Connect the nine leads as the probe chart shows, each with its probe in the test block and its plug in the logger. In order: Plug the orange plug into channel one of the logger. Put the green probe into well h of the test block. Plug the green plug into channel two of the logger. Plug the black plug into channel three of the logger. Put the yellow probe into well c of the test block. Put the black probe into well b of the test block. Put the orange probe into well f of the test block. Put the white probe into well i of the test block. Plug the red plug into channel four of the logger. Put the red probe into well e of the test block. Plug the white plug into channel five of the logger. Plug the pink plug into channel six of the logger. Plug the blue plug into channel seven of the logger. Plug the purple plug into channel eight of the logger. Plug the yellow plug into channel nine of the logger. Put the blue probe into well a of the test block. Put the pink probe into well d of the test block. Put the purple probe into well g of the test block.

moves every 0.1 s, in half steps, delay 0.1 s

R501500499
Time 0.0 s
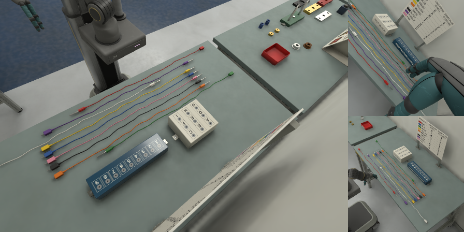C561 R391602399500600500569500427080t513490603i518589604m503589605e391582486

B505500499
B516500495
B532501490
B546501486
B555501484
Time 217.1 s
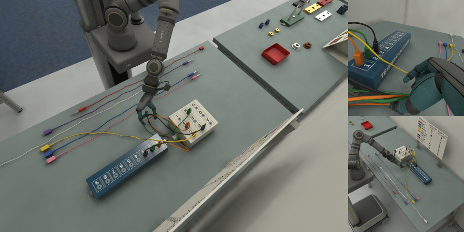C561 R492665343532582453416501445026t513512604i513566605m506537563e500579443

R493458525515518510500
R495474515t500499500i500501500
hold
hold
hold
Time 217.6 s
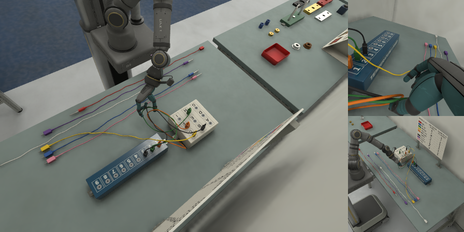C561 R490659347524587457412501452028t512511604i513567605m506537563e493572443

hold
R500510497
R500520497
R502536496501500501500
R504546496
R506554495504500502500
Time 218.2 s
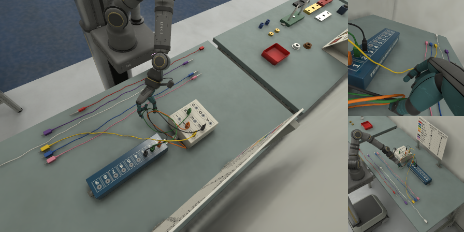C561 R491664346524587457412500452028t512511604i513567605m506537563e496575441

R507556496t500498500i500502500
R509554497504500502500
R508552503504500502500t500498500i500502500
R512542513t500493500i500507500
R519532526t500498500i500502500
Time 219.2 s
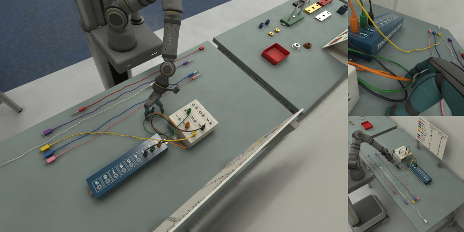C561 R498677354523588459412501452047t513499605i513580605m506537563e503583444

hold
R501500501
hold
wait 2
R494484497
R490466498t500503500i500498500
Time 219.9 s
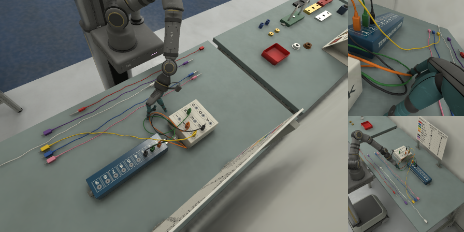C561 R499677355523589459412501452055t512493604i513585605m506537563e503582445

R483440502504506502500t500503501i500497501m500500499
R477422508508514503500t500508502i500493502m500500498
R477418522514526506500t500504500i500496500m500499500e435432498
R480426535518532508500t500505499i500495499m500500501
R486444543524536508500t500506499i500494499
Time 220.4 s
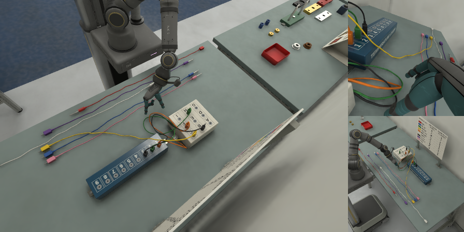C561 R495664357518591462408501460044t513500606i513578606m506536562e493571445

R489462543525538507500t500508499i500491499
R493476539528538504500t500499500i500499500
R495484535531536501500t500505500i500494500m500500498
R496486531533534500500t500502500i500496500m500500499
R493488528534534498500t500508500
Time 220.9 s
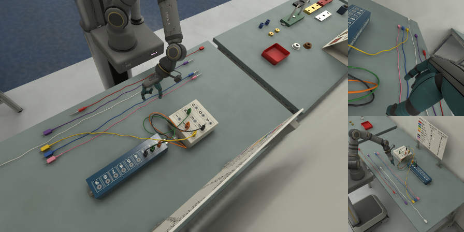C561 R493657365507597476401503485034t512506605i513570606m506537562e488568442

R495490527533536500500t500508500i500495500m500500501
R496492525531536498500t501500500i500498500
R499494525531534498500t501505499i501491499m500500499
R496496525533534497500t500503500i500496500m499500500
R495496527533534497500t500504500i500495500
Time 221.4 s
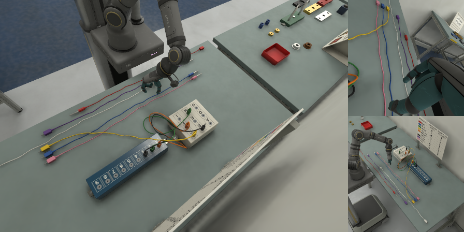C561 R492656372504600496401505510023t513513605i513562605m506537562e489570435

R492496527533534497500t499504500i499496500m500500501
R493496528533534497500t500505500i500495500
R492498529533534497500t500505500
R490500531531534493500t500505500i500498500
R488504531530532486500t500504499i500496499
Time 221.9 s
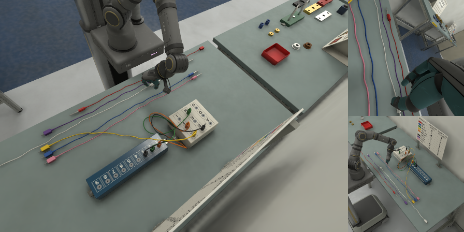C561 R491655378508598518406501535014t513520605i513556605m505537562e490573429

R483508532529532481500t500509498i501491498m500500498
R479512533529530478500t500501500i500499500m500499500
R479518533529530478500t500504499i500498499m500500499
R479524536529530478500t500497501i499505501m500500501
R480530535528530480500
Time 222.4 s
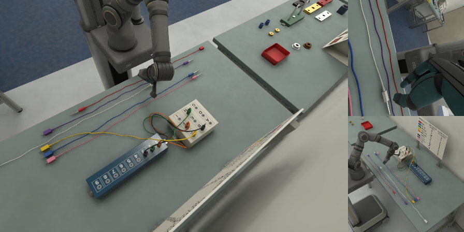C561 R488657386526591534416504555005t513526604i513551604m505537562e487573423

R483534535528532480500
R488538531528532480500
R496540528528530480500
R505546526526528481500
R512552524525524482500
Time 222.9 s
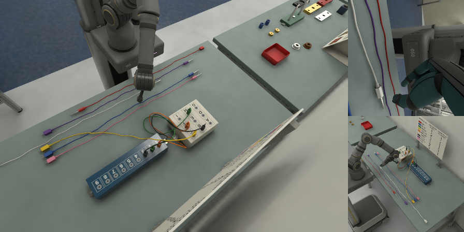C561 R487664393546578542431502572010t513523605i513555605m505537563e485577416

R513556523516518488500
R515552522
R512536516
R507520507
hold
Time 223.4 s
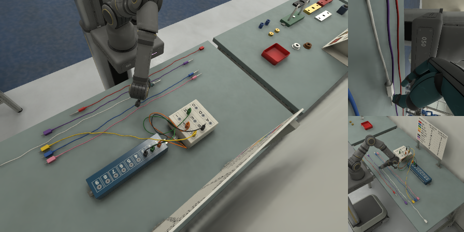C561 R490674397555571544438499579010t513523605i513555605m505537563e487582411

hold
hold
R497504500
R496510498
R496520498
R497526500
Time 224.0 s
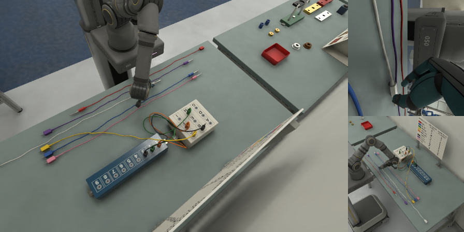C561 R489675398555571544438500579010t513523605i513555605m505537563e487583410

R497522500
R499514501
hold
hold
Rt501503500i500498500
